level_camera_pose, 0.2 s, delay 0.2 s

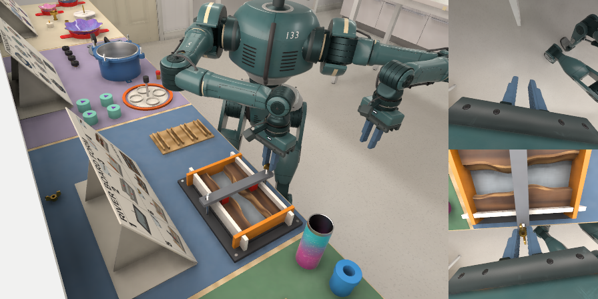R 160 624 680, 0 100 -1, -67 0 75, 16. L 445 564 728, 0 100 0, -38 0 92, 22. Base. Camera 733, 3 65 76, 100 -5 0
R540656420500600499433500575016 L611641432500600500462500592022 B500500500

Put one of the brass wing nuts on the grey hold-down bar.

R540656420500600500433500575000
